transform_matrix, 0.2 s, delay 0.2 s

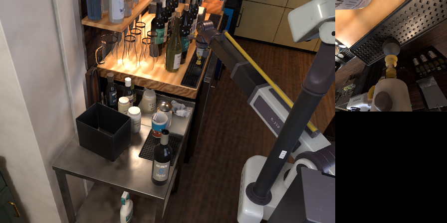R 595 520 291, 0 0 -100, 93 -36 0, 40. Camera -696 399 1046, 75 15 -65, 27 -96 9
matrix: 0.363 0.932 0.000 0.595 0.932 -0.363 0.002 0.520 0.002 -0.001 -1.000 0.291; gripper: 0.040

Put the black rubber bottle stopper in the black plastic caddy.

matrix: 0.363 0.932 0.000 0.596 0.932 -0.363 0.002 0.519 0.002 -0.001 -1.000 0.267; gripper: 0.000
